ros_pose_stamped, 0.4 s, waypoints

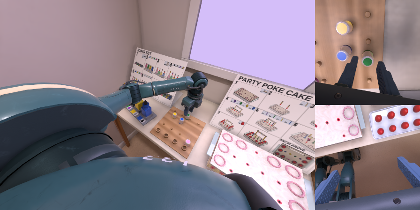R 300 -361 293, 0 0 -100, 0 -100 0, 110. L 513 151 67, 0 0 -100, 97 -25 0, 36. Base. Head 38 46. Camera 93 49 533, 55 43 -72, 62 -79 0
right_pose: {position: {x: 0.3004, y: -0.3612, z: 0.2926}, orientation: {x: 1.000, y: 0.000, z: 0.000, w: 0.000}}
right_gripper: {position: 0.1100}
left_pose: {position: {x: 0.5134, y: 0.1505, z: 0.0672}, orientation: {x: -0.790, y: -0.613, z: 0.001, w: 0.002}}
left_gripper: {position: 0.0361}
base: {forward: 0.0000, left: 0.0000, turn_left: 0.000}
head: {pan: 0.664, tilt: 0.804}

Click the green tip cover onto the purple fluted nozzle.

right_pose: {position: {x: 0.3003, y: -0.3609, z: 0.2927}, orientation: {x: 1.000, y: 0.000, z: 0.000, w: 0.000}}
left_pose: {position: {x: 0.5136, y: 0.1469, z: 0.0332}, orientation: {x: -0.790, y: -0.613, z: 0.001, w: -0.004}}
base: {forward: 0.0000, left: -0.0002, turn_left: 0.000}
head: {pan: 0.662, tilt: 0.804}
